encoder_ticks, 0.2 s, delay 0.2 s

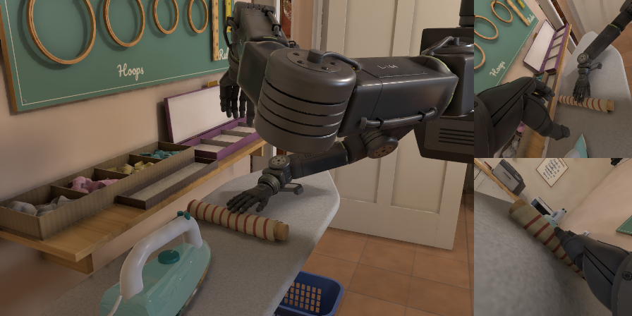R joints 37 19 -58 64 116 -47 -90, 501 39 869, 5 53 -85, 7 84 53, 25, tips 47 87 62, 22 120 81, 4 129 86, -15 122 81, -33 103 72. L joints 86 71 -68 127 93 -69 12, 433 196 1195, 0 0 -100, -70 71 0, 62, tips 12 -2 104, 18 -77 106, 3 -76 105, -11 -76 103, -23 -76 91. Torso joints 829. Base. Camera 37 911 1366, 48 -82 -30, -87 -50 0
2467,2262,1392,2773,3369,1518,1019,25,47,87,62,22,120,81,4,129,86,-15,122,81,-33,103,72,3026,2856,1271,3490,3101,1264,2182,62,12,-2,104,18,-77,106,3,-76,105,-11,-76,103,-23,-76,91,829,0,0,2048

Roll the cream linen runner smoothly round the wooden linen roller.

2467,2247,1394,2753,3368,1517,1009,25,48,87,63,22,120,81,4,128,86,-15,121,81,-34,103,72,3026,2855,1270,3489,3101,1264,2181,62,12,-2,104,18,-76,106,3,-76,105,-11,-76,103,-23,-77,91,829,0,0,2048
